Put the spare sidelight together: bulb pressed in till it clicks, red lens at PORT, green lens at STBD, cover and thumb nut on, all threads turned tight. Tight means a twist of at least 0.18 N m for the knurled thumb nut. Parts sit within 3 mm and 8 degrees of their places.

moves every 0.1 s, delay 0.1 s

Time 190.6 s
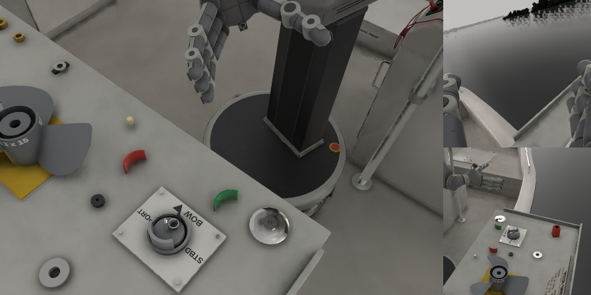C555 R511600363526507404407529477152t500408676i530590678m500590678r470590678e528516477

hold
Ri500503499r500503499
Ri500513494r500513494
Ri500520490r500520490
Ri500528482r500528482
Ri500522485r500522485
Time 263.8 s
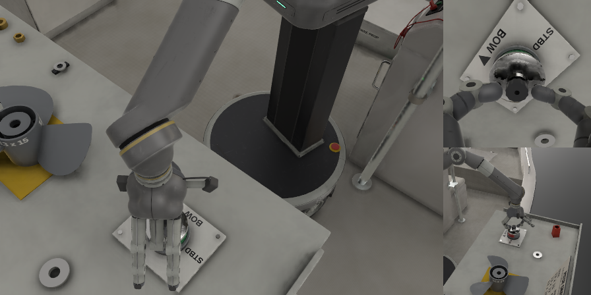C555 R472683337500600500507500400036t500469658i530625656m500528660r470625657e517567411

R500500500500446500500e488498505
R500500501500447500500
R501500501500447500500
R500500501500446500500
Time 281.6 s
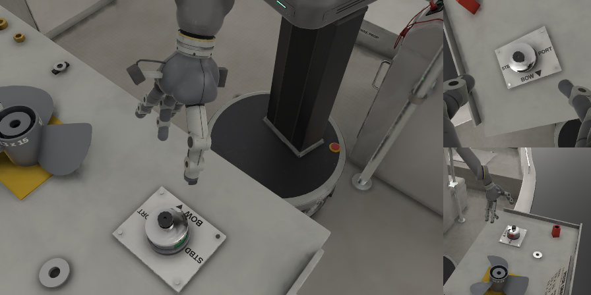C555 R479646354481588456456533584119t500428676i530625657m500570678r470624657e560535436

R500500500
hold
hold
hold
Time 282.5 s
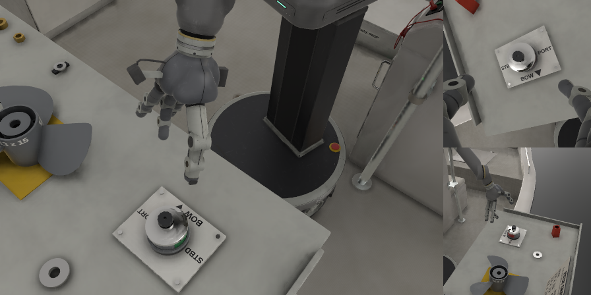C555 R479646354481588456456532584119t500428676i530625657m500570678r470624657e560535436

done
